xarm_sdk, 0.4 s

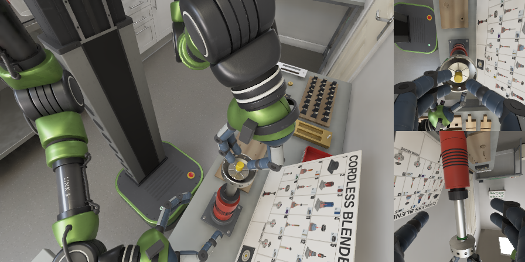R 455 -173 969, 17 96 -21, -98 18 0, 88, tips 0 -53 146, 12 52 147, -12 52 147. L 477 -74 1123, 0 0 -100, 100 2 0, 19, tips 0 18 144, 12 -19 145, -12 -19 145. Base. Camera 521 -265 1434, -38 47 -79, 78 63 0
right.set_servo_cartesian([455.2, -172.7, 969.0, -179.4, 78.0, -99.6])
right.set_gripper_position(594)
right.move_thumb(0.0, -53.3, 145.8)
right.move_index(11.5, 51.9, 146.9)
right.move_middle(-11.5, 51.9, 146.9)
left.set_servo_cartesian([476.9, -74.5, 1123.1, 180.0, -0.1, 91.2])
left.set_gripper_position(131)
left.move_thumb(0.0, 17.8, 143.7)
left.move_index(11.5, -18.7, 145.5)
left.move_middle(-11.5, -18.7, 145.5)
base.move(0.0, 0.0, 0.0)

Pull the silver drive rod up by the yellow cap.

right.set_servo_cartesian([475.1, -118.2, 904.7, -180.5, 82.2, -85.5])
right.move_thumb(0.0, -53.0, 146.0)
right.move_index(11.5, 52.2, 147.0)
right.move_middle(-11.5, 52.2, 147.0)
left.set_servo_cartesian([477.3, -75.2, 1104.1, 179.9, 0.1, 91.1])
left.set_gripper_position(194)
left.move_thumb(0.0, 23.7, 145.5)
left.move_index(11.5, -22.1, 146.3)
left.move_middle(-11.5, -22.1, 146.3)
base.move(-0.2, 0.0, 0.0)
